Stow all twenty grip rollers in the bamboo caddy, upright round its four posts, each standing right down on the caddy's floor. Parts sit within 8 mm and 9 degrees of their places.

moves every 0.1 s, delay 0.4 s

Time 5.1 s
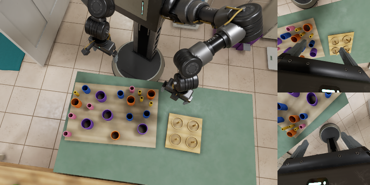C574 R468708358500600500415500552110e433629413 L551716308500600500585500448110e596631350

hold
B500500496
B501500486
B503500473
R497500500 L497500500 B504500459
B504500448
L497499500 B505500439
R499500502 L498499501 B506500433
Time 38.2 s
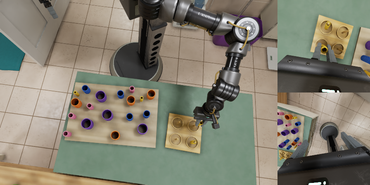C574 R411672397500600500459500591110e413593461 L589746277496592462401500512018e608657358

L500531501
L500531500
L499524500
L499514501
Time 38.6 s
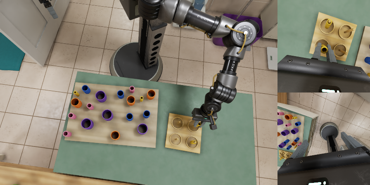C574 R411672397500600500459500591110e413593461 L590753277496592462401500512018e608661357

hold
hold
hold
hold
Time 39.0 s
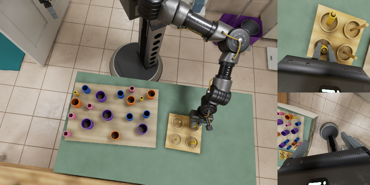C574 R412672397500600500459500591110e413593461 L590764277496592462401500512018e607669356

L500500500500500501515
L500500500500500501512
hold
hold
L500500500
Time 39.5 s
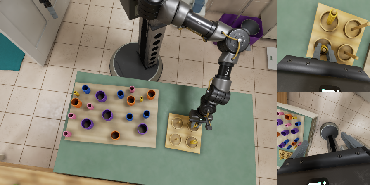C574 R411672397500600500459500591110e413593461 L589765277496592461401500512018e607670356

hold
hold
hold
hold
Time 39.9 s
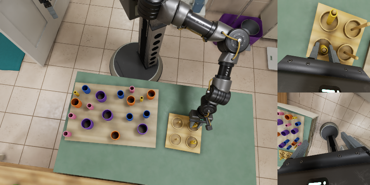C574 R411672397500600500459500591110e413593461 L589765277495592462401500512030e607670356

L500492500
L500484500
L500477500
L499473501
L496470503e503481503
L491472505500500500505e503483505
L483479509500504500500e503489507
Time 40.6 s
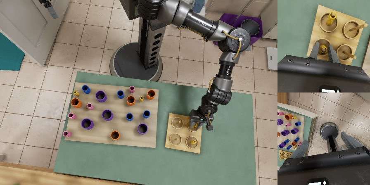C574 R411672397500600500459500591110e413593461 L590762277495592461401500512030e607668357

L475487512500509500500
L470494514500515500500
L468498514500518500500
L468500515500519500500
